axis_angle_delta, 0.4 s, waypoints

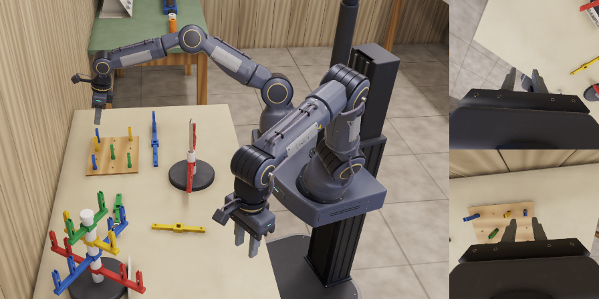R 651 -450 116, 19 -5 -98, -25 -97 0, 33. L 468 438 272, 0 0 -100, 31 -95 0, 34. Base. Camera 818 1098 1071, -32 -74 -59, -92 38 3

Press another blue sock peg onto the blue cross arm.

right position: 1.0 -0.2 -1.8; rotation: -0.20 -0.96 0.20 0.8
left position: 0.0 0.0 0.0; rotation: -0.90 0.44 -0.01 0.1
base: 0.0 0.0 0.0
